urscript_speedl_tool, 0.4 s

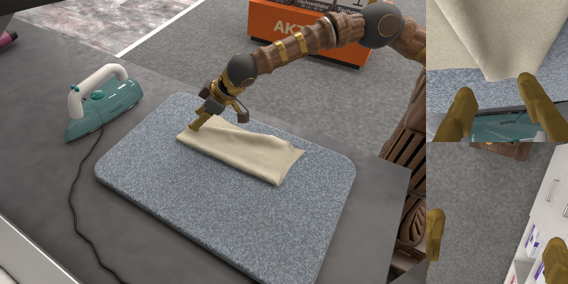R 479 381 898, 0 100 0, -54 0 -84, 100. L -58 546 573, -53 83 15, -26 1 -96, 44. Camera 1532, -2 75 66, 100 3 0

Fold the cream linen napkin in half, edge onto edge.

speedl(in_tool([0.000, 0.000, 0.000, 0.00, 0.00, 0.00]), a=5) # right
rq_move(0) # right
speedl(in_tool([0.034, -0.004, 0.050, -0.01, 0.00, 0.00]), a=5) # left
rq_move(143) # left
